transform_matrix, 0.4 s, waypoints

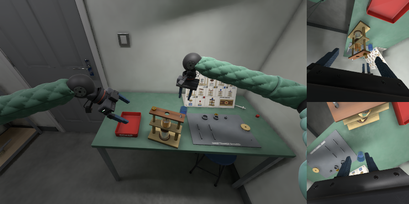R 678 -259 267, 0 0 -100, 53 85 0, 42. L 559 70 304, 9 -65 -75, 99 -3 15, 109. Base. Camera 147 -10 689, 76 -9 -64, -12 -99 0
right matrix: -0.850 0.527 0.002 0.678 0.527 0.850 0.005 -0.259 0.001 0.005 -1.000 0.267; gripper: 0.042
left matrix: 0.118 0.989 0.093 0.559 0.756 -0.029 -0.654 0.070 -0.643 0.148 -0.751 0.304; gripper: 0.109
base: 0.000 0.000 0.000

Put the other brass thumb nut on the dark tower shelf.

right matrix: -0.872 0.490 -0.002 0.703 0.490 0.872 0.000 -0.395 0.002 -0.001 -1.000 0.206
left matrix: 0.118 0.989 0.093 0.559 0.757 -0.029 -0.653 0.069 -0.643 0.148 -0.752 0.304
